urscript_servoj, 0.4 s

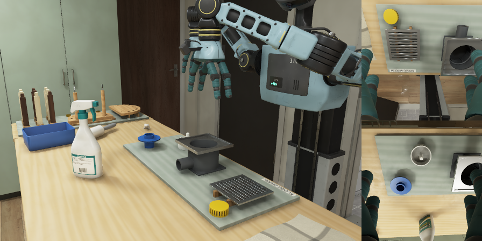R joints 7 130 18 122 -43 83 125, 349 -271 338, 5 5 -100, -1 100 5, 112, tips 19 -66 131, 19 66 131, -19 66 131, -19 -66 131. L joints 101 16 -72 63 -90 113 -41, 544 94 324, 0 0 -100, 0 -100 0, 112, tips 19 66 131, 19 -66 131, -19 -66 131, -19 66 131. Torso joints 780. Base. Camera 1025 765 458, -49 -83 -26, -86 50 0
servoj([0.1223, 2.2613, 0.3126, 2.1375, -0.7538, 1.4563, 2.1756]) # right
rq_move(0) # right
set_thumb([0.019, -0.066, 0.131]) # right
set_index([0.019, 0.066, 0.131]) # right
set_middle([-0.019, 0.066, 0.131]) # right
set_ring([-0.019, -0.066, 0.131]) # right
servoj([1.7562, 0.2779, -1.2597, 1.0982, -1.5728, 1.9727, -0.7227]) # left
rq_move(0) # left
set_thumb([0.019, 0.066, 0.131]) # left
set_index([0.019, -0.066, 0.131]) # left
set_middle([-0.019, -0.066, 0.131]) # left
set_ring([-0.019, 0.066, 0.131]) # left
set_torso([0.780])
set_base([0.000, 0.000, 0.0000])

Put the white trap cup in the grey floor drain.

servoj([0.4829, 2.0562, -0.2118, 2.1591, -0.9546, 1.3661, 1.8225]) # right
servoj([1.7558, 0.2766, -1.2606, 1.0954, -1.5736, 1.9721, -0.7247]) # left
